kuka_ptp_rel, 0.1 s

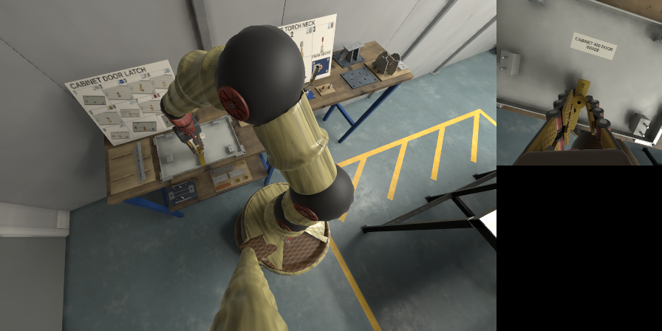R joints -25 2 32 101 0 45 11, 478 210 64, 0 0 -100, 24 -97 0, 22. Torso joints 148. Base. Camera 28 169 755, 35 -18 -92, -44 -90 0

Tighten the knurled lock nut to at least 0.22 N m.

PTP_REL {A1 0.01, A2 0.00, A3 0.00, A4 0.00, A5 0.00, A6 0.00, A7 2.32}
GRIP(12.8)
